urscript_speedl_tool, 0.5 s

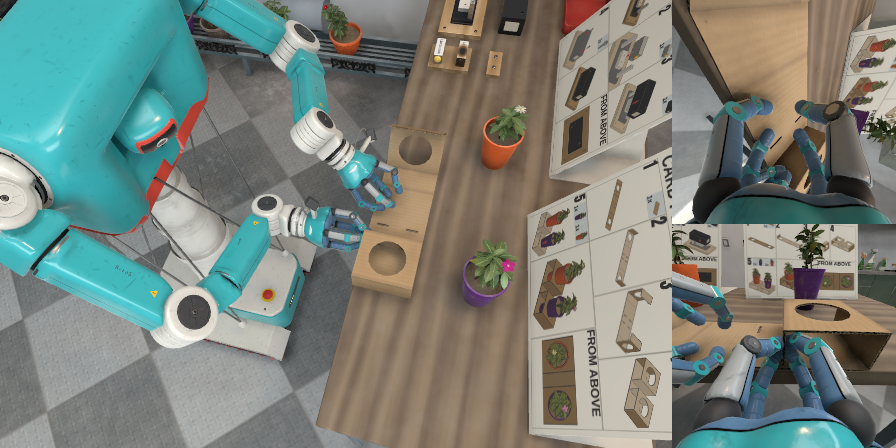R -10 857 423, 96 0 -27, -19 69 -70, 0, tips 0 -7 122, 7 0 123, 0 7 123, -8 0 123. L 40 856 511, 68 64 -36, 73 -54 42, 37, tips 0 25 123, 25 0 123, 0 -25 124, -25 0 123. Base. Camera 883, -7 88 47, 100 8 0

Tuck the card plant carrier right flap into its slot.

speedl(in_tool([0.005, -0.005, 0.001, 0.00, 0.00, 0.00]), a=5) # right
rq_move(255) # right
set_thumb([0.000, 0.000, 0.000]) # right
set_index([0.000, 0.000, 0.000]) # right
set_middle([0.000, 0.000, 0.000]) # right
set_ring([0.000, 0.000, 0.000]) # right
speedl(in_tool([0.000, 0.000, 0.000, 0.00, 0.00, 0.00]), a=5) # left
rq_move(170) # left
set_thumb([0.000, 0.000, 0.000]) # left
set_index([-0.003, 0.000, 0.002]) # left
set_middle([0.000, 0.000, 0.000]) # left
set_ring([0.000, 0.000, 0.000]) # left
set_base([0.000, 0.000, 0.000])
